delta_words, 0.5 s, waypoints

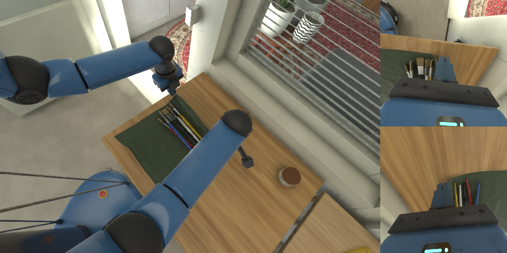R 176 616 228, 13 98 12, -75 18 -64, 2. L -14 616 449, 13 99 11, 75 -17 64, 2. Base. Camera 679, 9 90 43, 100 -9 0

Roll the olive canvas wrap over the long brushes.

R right 25 down 23 away 22 tipaway 6 tipright 8 close 2 L right 26 down 23 away 22 tipaway 7 tipright 8 close 2
